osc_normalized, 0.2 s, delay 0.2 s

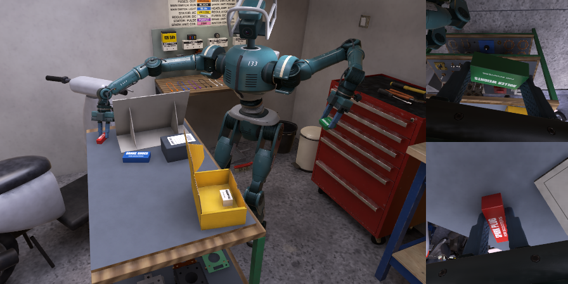R 605 -507 881, 34 16 -93, -43 90 0, 23. L 182 463 1052, 22 -27 -94, 77 64 0, 67. Base. Camera 1422 689 1596, -73 -48 -49, -55 83 1

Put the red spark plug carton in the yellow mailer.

[-0.034, -0.021, 0.119, 0.000, 0.000, 0.000, 0.67, 0.000, 0.000, 0.000, 0.000, 0.000, 0.000, -0.14, 0.000, 0.000, 0.000]
